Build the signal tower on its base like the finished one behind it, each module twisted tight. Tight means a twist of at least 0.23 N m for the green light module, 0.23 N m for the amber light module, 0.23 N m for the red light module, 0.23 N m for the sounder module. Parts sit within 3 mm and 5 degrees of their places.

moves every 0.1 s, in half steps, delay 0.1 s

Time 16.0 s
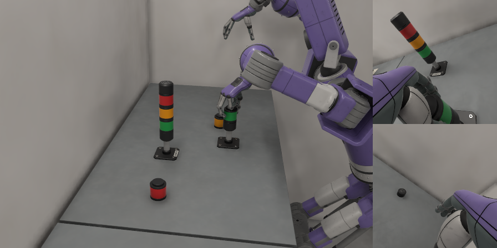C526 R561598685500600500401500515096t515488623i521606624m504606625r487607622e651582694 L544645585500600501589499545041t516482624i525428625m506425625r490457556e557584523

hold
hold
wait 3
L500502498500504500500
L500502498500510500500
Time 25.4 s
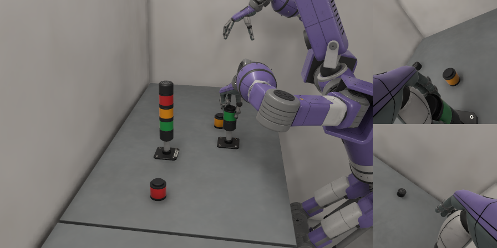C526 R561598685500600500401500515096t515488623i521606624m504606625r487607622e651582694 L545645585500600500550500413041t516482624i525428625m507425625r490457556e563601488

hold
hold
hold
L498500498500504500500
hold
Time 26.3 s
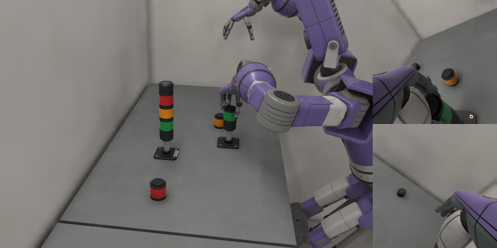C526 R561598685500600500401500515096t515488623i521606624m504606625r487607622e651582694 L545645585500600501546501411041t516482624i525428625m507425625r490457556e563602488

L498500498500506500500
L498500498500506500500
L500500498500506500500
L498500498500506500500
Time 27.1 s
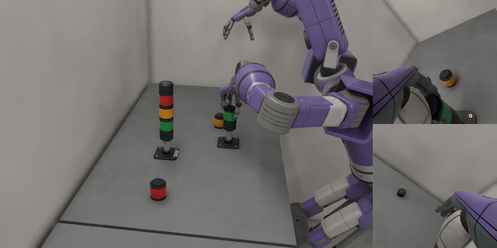C526 R561598685500600500401500515096t515488623i521606624m504606625r487607622e651582694 L545645585500600501542501409041t516482624i524428625m507425625r490457556e563602488

hold
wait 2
L500500498500504500500
L500500498500506500500
L500500498500506500500
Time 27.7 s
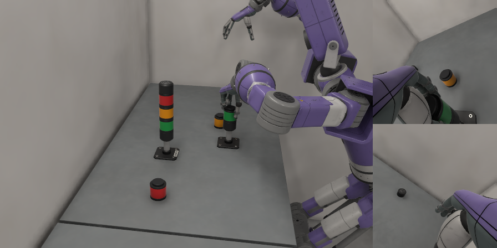C526 R561598685500600500401500515096t515488623i521606624m504606625r487607622e651582694 L545645585500600501542501409041t516481624i524428625m507424625r490457556e563602488

L500500498500506500500
L500500498500508500500
hold
L500498500500506500500
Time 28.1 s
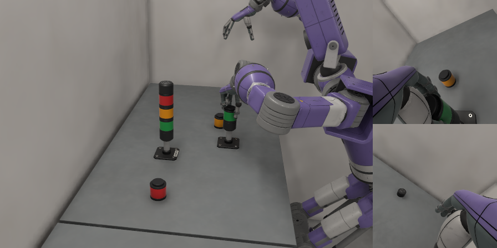C526 R561598685500600500401500515096t515488623i521606624m504606625r487607622e651582694 L545645585500600501539501408041t517481624i524427625m506425625r490457556e563603488

hold
hold
L500498498500506500500
hold
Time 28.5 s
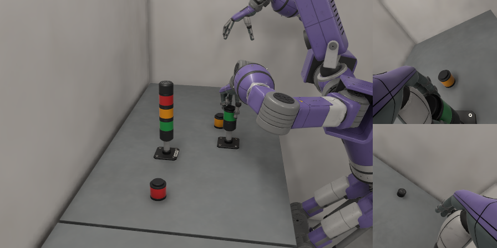C526 R561598685500600500401500514096t515488623i521606624m504606625r487607622e651582694 L545645585500600501538501408041t517481624i524427625m506425625r490457556e563603488

hold
Lt495459485
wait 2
L500500500500500500500
hold
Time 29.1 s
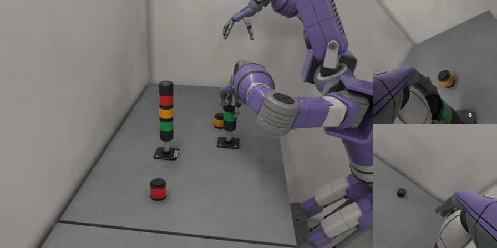C526 R561598685500600500401500515096t515488623i521606624m504606625r487607622e651582694 L545645585500600501537501407041t518481624i524427625m506425625r490457556e563603488

Lt494459485
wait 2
Lt496476494i498511498m500512497
Lt500498500i500501500m500501500
Lt500501500i500499500m500499500
Lt500501500i500499500m500499500
Lt499501500i500498500m500498500
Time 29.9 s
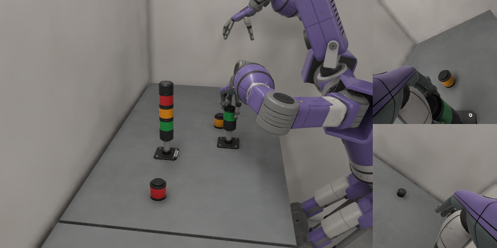C526 R561598685500600500401500515096t515488623i521606624m504606625r487607622e651582694 L545645585500600501538501407046t518484624i524425625m506423626r490457556e563603488

Lt499502500i500498500m500498500
Lt498508500i500492500m500492500r500501503
Lt498511500i500488500m500488500r500501505
Lt498514500i500484500m500485500r500501505
Lt499514500i500483500m500484500r500501505
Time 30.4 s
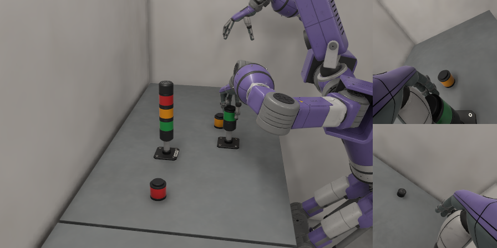C526 R561598685500600500401500514096t515488623i521606624m504606625r487607622e651582694 L545645585500600501537501407065t516493625i524414626m506412626r490458560e563603488

Lt499511500m500488500r500501505
Lm500495500r500501504
hold
hold
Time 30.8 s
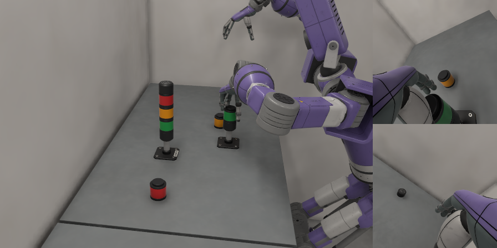C526 R561598685500600500401500515096t515488623i521606624m504606625r487607622e651582694 L545645585500600501537501407092t515506625i524400626m506399626r490459565e563603488

Lm500500499
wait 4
Ri501500500r500494501
Ri502500500m501500500r500467498
Rm502500500r502439474
Ri502500500r502446453
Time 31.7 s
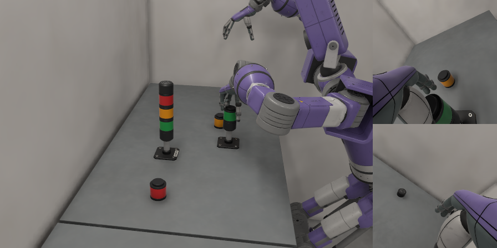C526 R561598685500600500401500515096t515488623i522605624m504606625r487594623e651582694 L545645585500600501537501407092t515506625i524400626m506399625r490460566e563603488

Rr505472451
Rr501493474
hold
Rr500500495
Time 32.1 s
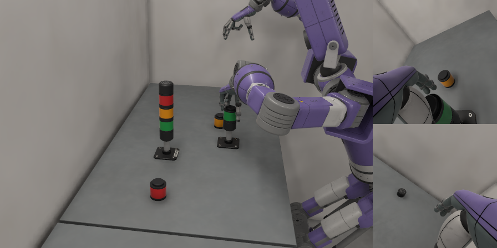C526 R561598685500600500401500515096t515488623i524605624m506606625r490540571e651582694 L545645585500600501537501407092t515506625i524400626m506399625r490460566e563603488

R499502496t500505501i500495501m500495500 L500496500
R495504487500498500500 L500486500
R492506479500496500500t500504501m500495500 L500476500
R488508474500494500500 L500466500
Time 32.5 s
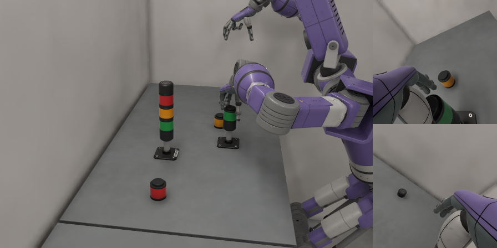C526 R561598684500600500401500514095t515492624i524601625m506602625r490540566e651582694 L545644585500600501537501407092t515506625i524400626m506399625r490460566e563602488

R488510470500494500500 L498460500
R485510466500494500500 L498454498
R482512465500494500500 L496452493500498500500
R482512461500492500500 L497456484500492500500
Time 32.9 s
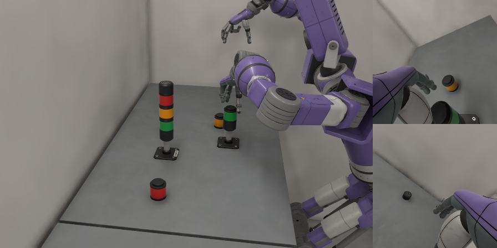C526 R558600677500600500400500510092t515493624i524600625m506600625r490540566e649580693 L545636585500600501537501407092t515506625i524400626m506399625r490460566e563599488

R481514459500492500500 L495464475500486500500
R483516459498492500500 L493470465500484500500e521482475
R483518457498492500500 L488474453500482500500
R482520455500490502500 L482476444500478500500
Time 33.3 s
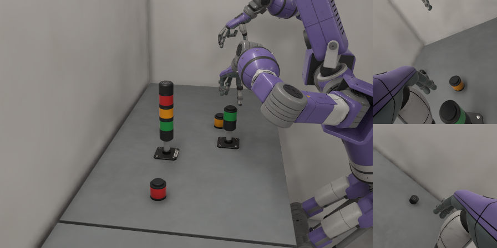C526 R554603668500600500400500503092t515493624i524600625m506600625r490540566e645575691 L543627579499600501546501411092t515506625i524400626m506399625r490460566e568595483

R480522455500490500500 L478482435500476500500
R480520455498492500500 L477486431500476500500
R482522455498490500500 L474490428500474498500
R484520454500490500500 L470492427498474498500
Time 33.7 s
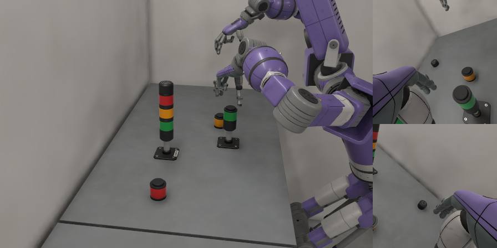C526 R550608658500600500400500496092t515493624i524600625m506600625r490540566e641571689 L539623564500600501561501421092t515506625i524400626m506399625r490460566e575597475

R484524454500490500500 L463496422498472500500e538508465
R484526452500490502500 L460498418500470500500
R483530450498490502500 L458500417500470500500
R483528450498490500500 L454500416498470500500
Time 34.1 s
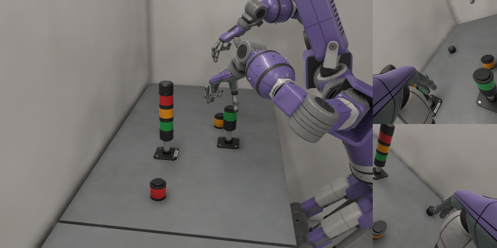C526 R546613647500600500401500489092t515493624i524600625m506600625r490540566e635569686 L531622547500600501577501436092t515506625i524400626m506399625r490460566e583600467

R486532454500490500500 L450506421498470500500
R487534456500490500500 L449508421500468500500
R487536456500490500500 L447512421500468500500e516506488
R489538459498490500500 L443518426498468500500
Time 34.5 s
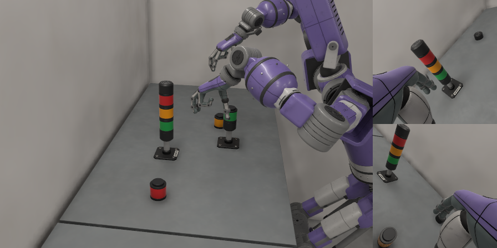C526 R543620639500600500402500482092t515493624i524600625m506600625r490540566e630567683 L522623532500600501588500453092t515506625i524400626m506399625r490460566e586602465

R490538463498490500500 L440520431498468500500
R493540465500492500500 L440524437498470500500
R493540469500492500500 L439524441498472502500
R496542472500492500500e469510500 L439528443498472502500
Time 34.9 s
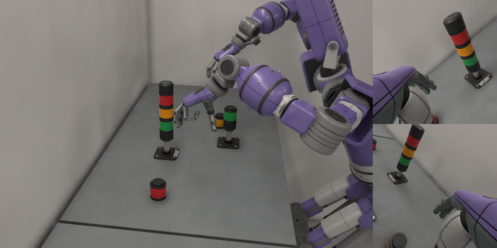C526 R541629629500600501403501475092t515493624i524600625m506600625r490540566e622565679 L507628515501600500597500477092t515506625i524400626m506399625r490460566e586604464

R497544474498492500500 L438532448500470500500
R495542478498492500500e470518504 L438534456500472500500
R496540482500492500500e473524508 L443536463498476502500
R497540486500492502500e475526509 L447538470498476502500
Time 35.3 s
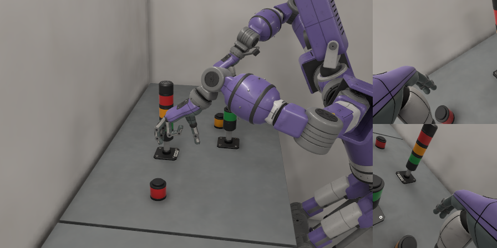C526 R540638624501600500405501469092t515493624i524600625m506600625r490540566e616569680 L494635504501600501600499498092t515506625i524400626m506399625r490460566e581605467

R498536490500494502500 L454540477498478500500
R499536494500494500500 L460542484498480500500
R499532496500494500500 L467542489500482502500
R500528498498496500500 L476540493500484502500
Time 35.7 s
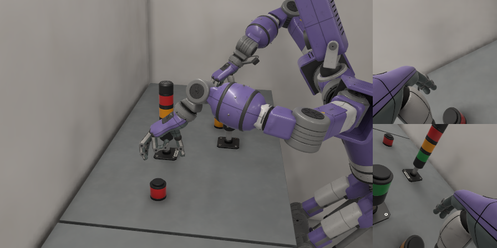C526 R540645622500600500406500465092t515493624i524600625m506600625r490540566e613571681 L486642500501600500599499512092t515506625i524400626m506399625r490460566e577606471

R500520498498496500500 L487532497500488500500e491502508
R500510500500498500500
L498504500
hold
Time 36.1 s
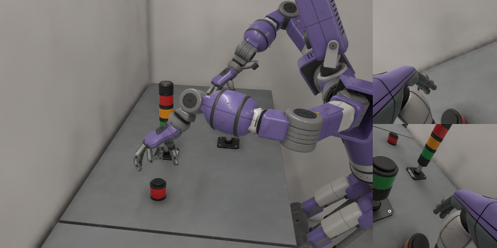C526 R539649622500600500407500462092t515493624i524600625m506600625r490540566e611573681 L482649498501600500598499521092t515506625i524400626m506399625r490460566e575607472

R500500500
R498506500
R498516502
R498526502
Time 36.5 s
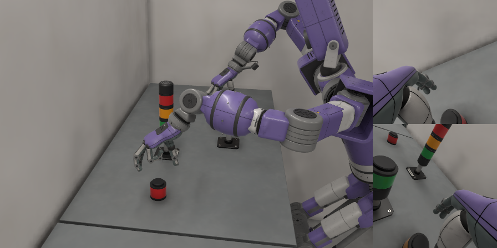C526 R539650622500600500407500462092t515493624i524600625m506600625r490540566e610573681 L482649498500600500598499521092t515506625i524400626m506399625r490460566e575607472

R498536502
R498542502
R497544503
R498546500
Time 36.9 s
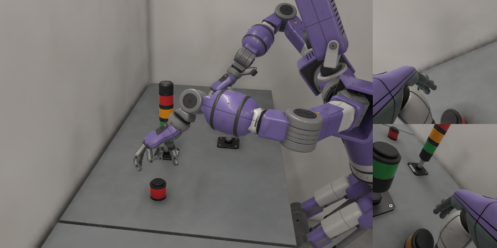C526 R539658622500600500407500462092t515493624i524600625m506600625r490540566e606577681 L482649498500600500598499521092t515506625i524400626m506399625r490460566e575607472

R500546500
R500540500
R500532500
R502524500
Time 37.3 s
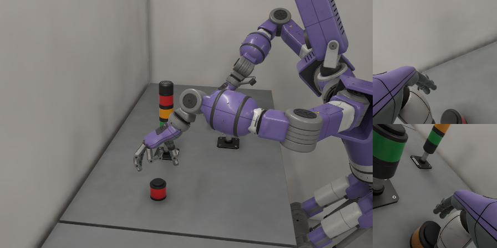C526 R539667622500600500407500462092t515493624i524600625m506600625r490540566e602582682 L482649498500600500598499521092t515506625i524400626m506399625r490460566e575607472

hold
hold
hold
hold
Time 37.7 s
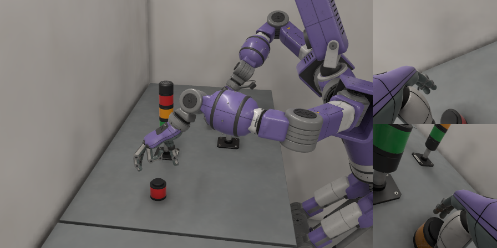C526 R539670622500600500407500462092t515493624i524600625m506600625r490540566e602583682 L482649498500600500598499521092t515506625i524400626m506399625r490460566e575607472

Rt500505500i500495500m500495500
hold
Rt500504500i500495500m500495500
Rt500504500i500495500m501495500
Rt500505500i500495500m501495500
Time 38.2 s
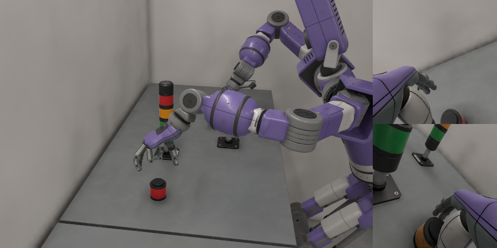C526 R539670622500600500407500462080t515499625i524593625m506594625r490540566e602583682 L482649498500600500598499521092t515506625i524400626m506399625r490460566e575607472

Ri500495500m500495500
Rt500504500i500495500m500495500
Rt500504500i500495500m500495500
Rt500504500i500495500m500495500
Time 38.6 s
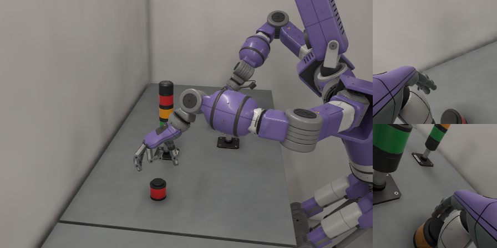C526 R539670622500600500407500462069t515504625i524588625m506588625r490540566e602583682 L482649498500600500598499521092t515506625i524400626m506399625r490460566e575607472

Rt500504500i500495500m500495500
Rt500504500i500495500m500495500
Rt500504500i500495500m500495500
Rt500504500i500495500m500495500
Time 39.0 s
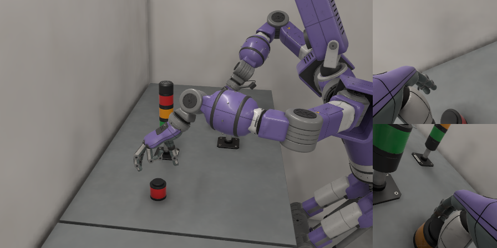C526 R539670622500600500407500462057t515509625i524580625m506581625r490540566e602583682 L482649498500600500598499521092t515506625i524400626m506399625r490460566e575607472

Rt500504500i500495500m500495500
Rt500504500i500495500m500495500
Rt500504500i500495500m500495500
Rt500504500i500495500m500495500
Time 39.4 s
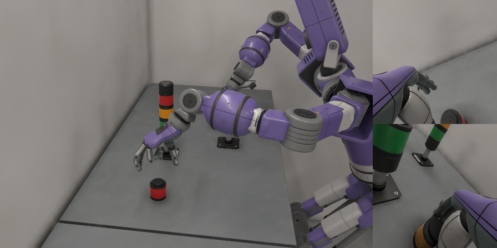C526 R539670622500600500407500462047t515513625i524575626m506575625r490540566e602583682 L482649498500600500598499521092t515506625i524400626m506399625r490460566e575607472

Rt500499500i500500499m500495500
Rt500507499i499497499m500498499
Rt501516498i499494499m500495498r500500497
Rt501523496i499490498m500492497
Rr500500497
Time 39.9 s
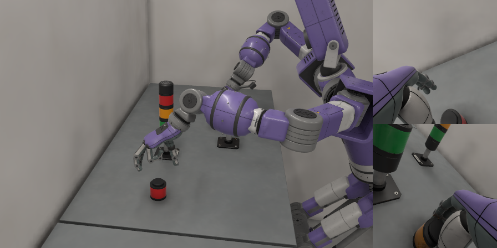C526 R539670622500600500407500462045t515514624i523574625m506573625r490540565e602583682 L482649498500600500598499521092t515506625i524400626m506399625r490460566e575607472

Rt501521496i499488498m499489497r500500497
R500492500t503530493i498483497m499485495
R498474500t504540488i498478495m499480493r500500497
R498454502t504541487i498478494r500501497e520478500
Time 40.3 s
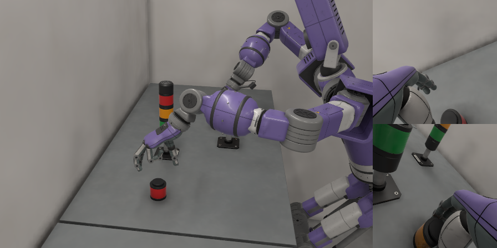C526 R539668622500600500407500462043t515515624i524573625m506572625r490540561e603581682 L482649498501600500598499521092t515506625i524400626m506399625r490460566e575607472

R500442502t504543486i497478494m500480493e528488508
R500434502500498498500r500501498
R501428506
R502422510500498500500i498477493m499480492r500501498
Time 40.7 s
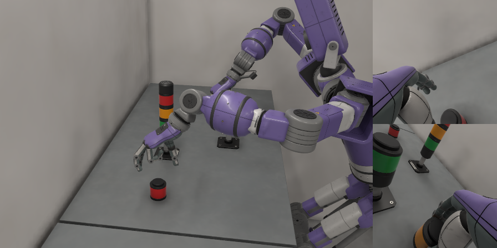C526 R539655623500600500408500462042t515515624i523573626m506572625r490541558e610577683 L482649499501600500598499521092t515506625i524400626m506399625r490460566e575608472

R502422512500498500500
R501424516500498500500
R500432520 L500500500
R501442524500498498500
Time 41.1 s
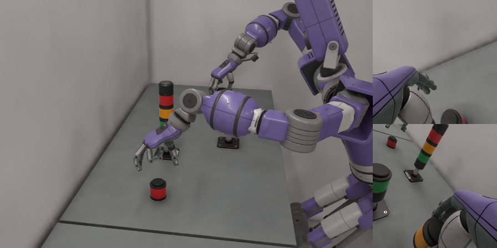C526 R539639626500600500408500460042t515516624i525572626m505572625r490542556e617574685 L482649498500600500598499521092t515506625i524400626m506399625r490460566e575608472

R501452524
R502468518
R502484508
hold
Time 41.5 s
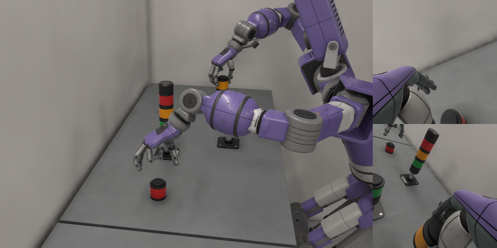C526 R540630630501600500409500460042t515516624i525572626m505572625r490542556e620575687 L482649498500600500598499521092t515506625i524400626m506399625r490460566e575608472

hold
hold
L499500504
L497500513500502500500 B500502503
L493500526 B499504507
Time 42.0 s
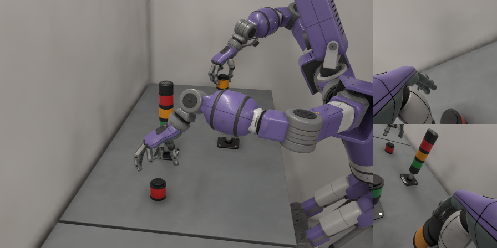C526 R540630630501600500409500460042t515516624i525572626m505572625r490542556e620575686 L482649499500600500598499521092t515506625i524400626m506399625r490460566e574608472

L489500537500504500500 B499506511
L487500546500506500500 B499508513
L484500559500508500500 B498510516
R498500500 L482502567500508500500e472490532 B498511518
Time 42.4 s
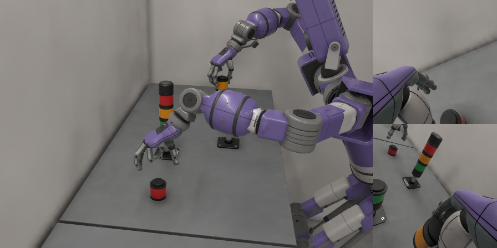C526 R538630623501600500410500457042t515516624i525572626m505572625r490542556e616575681 L482649499501600500598499520092t515506625i524400626m506399625r490460566e574607471

R500500500e499506504 L480500572500508502500 B498512520
L479500576500508502500e468492542 B498513522
Re500508502 L478502580500508500500 B498513523
L478494578500508500500e467492546 B498513522
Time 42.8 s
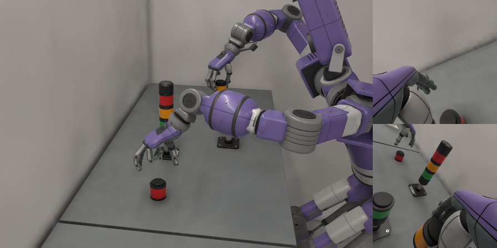C526 R535630613501600500412501452042t515516624i525572626m505572625r490542556e611577676 L482650499500600500598500520092t515506625i524400626m506399625r490460566e573606469

L479496576500508500500 B498512521
L482508569500508500500 B498511519
L481498565500508502500 B498511518
L487502554500506500500 B498509515
